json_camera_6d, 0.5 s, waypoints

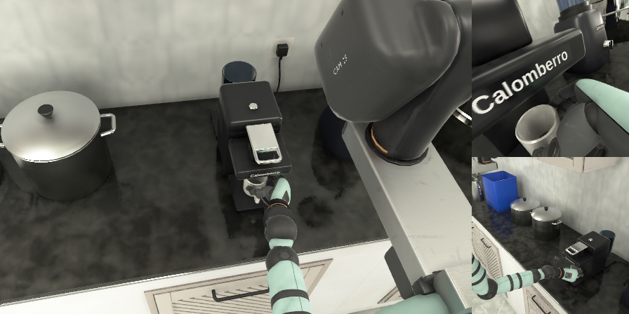R 67 72 1149, -57 -16 81, 75 -50 44, 56, tips 15 12 124, 24 85 126, 5 82 125, -12 43 56, -28 41 51. Camera 1026, 7 -60 -80
{"arm": {"position": [0.067, 0.072, 1.149], "rotation": [-0.335, -0.852, -0.403, 0.749, -0.500, 0.435], "gripper": 0.056, "thumb": [0.015, 0.012, 0.124], "index": [0.024, 0.085, 0.126], "middle": [0.005, 0.082, 0.125], "ring": [-0.012, 0.043, 0.056], "little": [-0.028, 0.041, 0.051]}}

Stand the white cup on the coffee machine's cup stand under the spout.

{"arm": {"position": [0.066, 0.073, 1.149], "rotation": [-0.334, -0.853, -0.402, 0.750, -0.499, 0.434], "gripper": 0.059, "thumb": [0.015, 0.010, 0.125], "index": [0.024, 0.086, 0.126], "middle": [0.005, 0.083, 0.125], "ring": [-0.012, 0.043, 0.056], "little": [-0.028, 0.041, 0.051]}}
